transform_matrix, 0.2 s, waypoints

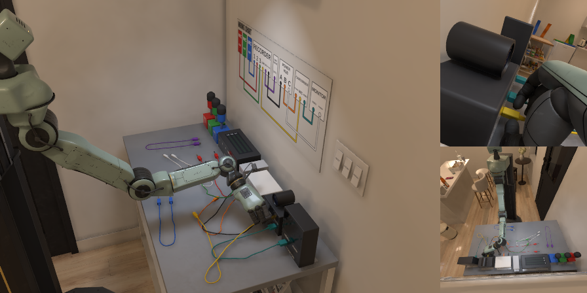R 825 38 827, 41 -18 -89, 24 -92 30, 10, tips 22 36 129, 24 77 131, 7 53 89, -14 48 80. Base. Camera 612 -1149 1894, 3 85 -52, 100 -4 -1
matrix: 0.878 0.242 0.413 0.825 0.341 -0.922 -0.184 0.038 0.336 0.303 -0.892 0.827; gripper: 0.010; thumb: 0.022 0.036 0.129; index: 0.024 0.077 0.131; middle: 0.007 0.053 0.089; ring: -0.014 0.048 0.080
base: 0.000 0.000 0.000

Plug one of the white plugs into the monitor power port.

matrix: 0.878 0.243 0.413 0.814 0.341 -0.922 -0.184 0.041 0.335 0.303 -0.892 0.842; index: 0.023 0.077 0.131; ring: -0.014 0.048 0.079
